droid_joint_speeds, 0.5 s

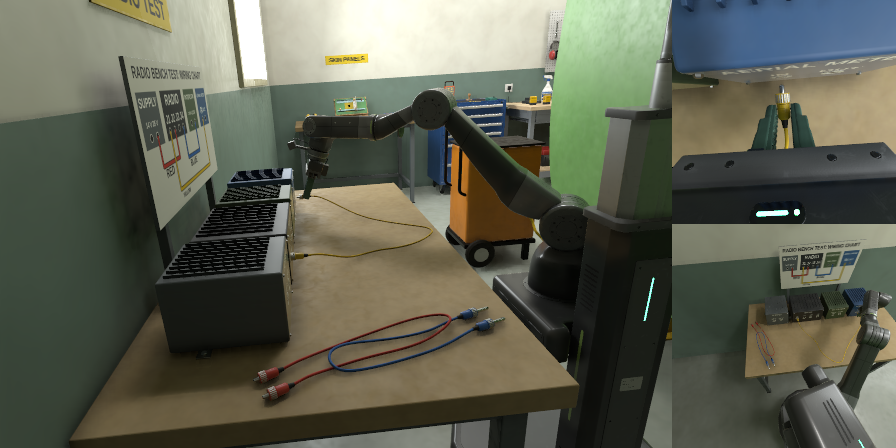R joints -59 56 33 10 74 -32, 475 634 60, 0 33 -94, 100 -1 0, 15. Torso joints 326. Base. Camera -857 632 414, 94 -6 -33, -9 -99 -6

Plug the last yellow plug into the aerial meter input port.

[-0.01, 0.04, -0.07, -0.01, 0.03, 0.02, 1.00, 0.000, 0.000, 0.000, 0.000]
